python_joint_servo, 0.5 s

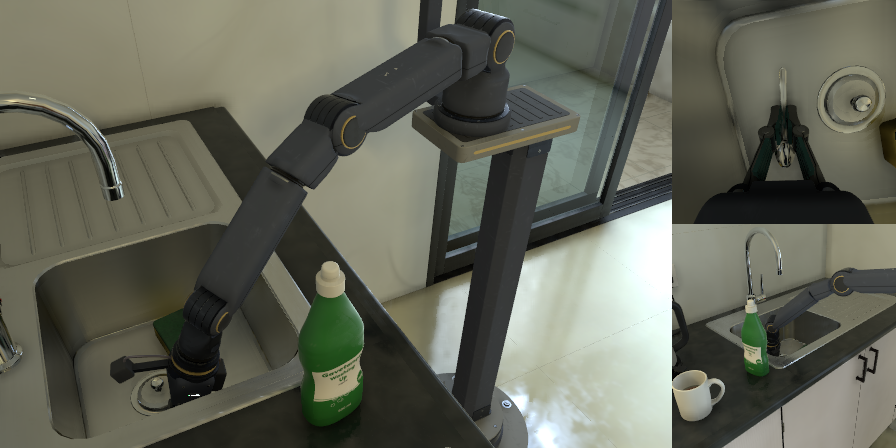R joints -16 92 5 40 -24 32 41, 720 166 701, 34 -4 -94, -12 -99 0, 5. Camera 742 760 1473, -35 -72 -59, -90 44 -1
arm.servo_j([-0.286, 1.601, 0.090, 0.700, -0.426, 0.557, 0.719])
arm.gripper.move(0.005)

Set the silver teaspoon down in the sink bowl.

arm.gripper.move(0.022)
